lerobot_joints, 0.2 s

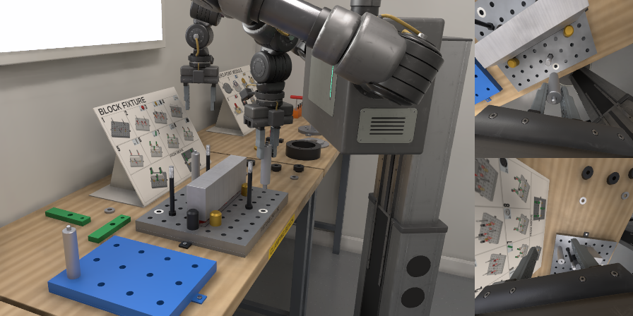R joints 128 49 -122 130 -73 17 84, 412 -331 244, 0 0 -100, -99 12 0, 66. L joints 115 -14 -98 134 -63 8 -10, 252 -17 193, 0 0 -100, -93 -37 0, 25. Torso joints 806. Base. Camera 424 982 514, -9 -94 -32, -100 9 3
{"right_j1.pos": 128.1, "right_j2.pos": 49.0, "right_j3.pos": -122.4, "right_j4.pos": 130.4, "right_j5.pos": -73.1, "right_j6.pos": 17.0, "right_j7.pos": 84.0, "right_grip.pos": 60, "left_j1.pos": 114.8, "left_j2.pos": -13.8, "left_j3.pos": -98.0, "left_j4.pos": 134.4, "left_j5.pos": -63.2, "left_j6.pos": 7.6, "left_j7.pos": -10.1, "left_grip.pos": 22, "t1.pos": 805.7, "forward.pos": 0.0, "left.pos": 0.0, "turn_left.pos": 0.0}

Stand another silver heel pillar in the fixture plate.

{"right_j1.pos": 128.2, "right_j2.pos": 49.1, "right_j3.pos": -122.3, "right_j4.pos": 130.6, "right_j5.pos": -73.1, "right_j6.pos": 17.0, "right_j7.pos": 84.1, "right_grip.pos": 60, "left_j1.pos": 109.4, "left_j2.pos": -16.4, "left_j3.pos": -103.5, "left_j4.pos": 133.4, "left_j5.pos": -63.3, "left_j6.pos": 0.8, "left_j7.pos": -10.6, "left_grip.pos": 11, "t1.pos": 805.4, "forward.pos": 0.0, "left.pos": 0.0, "turn_left.pos": 0.0}
